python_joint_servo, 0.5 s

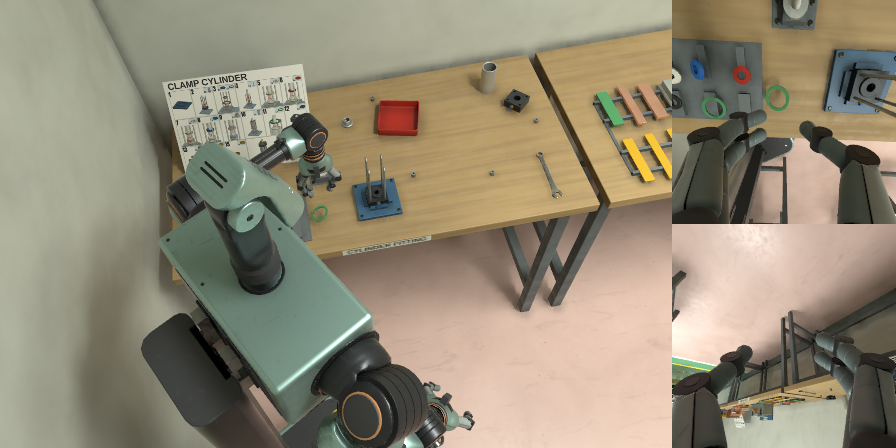R joints -46 -1 122 9 -46 -108, 284 -207 946, 51 12 -85, -23 97 0, 70, tips 0 -44 145, 12 43 147, -12 43 147. L joints 0 37 95 37 -94 152, 419 433 1002, 0 0 -100, 86 -51 0, 36, tips 0 26 144, 12 -27 146, -12 -27 146. Torso joints 943. Base. Camera -69 -425 2317, 28 47 -84, 77 -63 -9
right.servo_j([-0.796, -0.012, 2.134, 0.161, -0.801, -1.892])
right.gripper.move(0.070)
right.move_thumb(0.000, -0.044, 0.145)
right.move_index(0.012, 0.043, 0.147)
right.move_middle(-0.012, 0.043, 0.147)
left.servo_j([0.005, 0.648, 1.660, 0.649, -1.647, 2.659])
left.gripper.move(0.036)
left.move_thumb(0.000, 0.026, 0.144)
left.move_index(0.012, -0.027, 0.146)
left.move_middle(-0.012, -0.027, 0.146)
torso.move(0.943)
base.move(0.000, 0.000, 0.000)

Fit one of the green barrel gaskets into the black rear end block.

right.servo_j([-0.793, -0.009, 2.133, 0.162, -0.802, -1.890])
right.move_thumb(0.000, -0.043, 0.145)
left.servo_j([-0.022, 0.655, 1.658, 0.654, -1.620, 2.658])
left.gripper.move(0.044)
left.move_thumb(0.000, 0.031, 0.146)
left.move_index(0.012, -0.030, 0.147)
left.move_middle(-0.012, -0.030, 0.147)
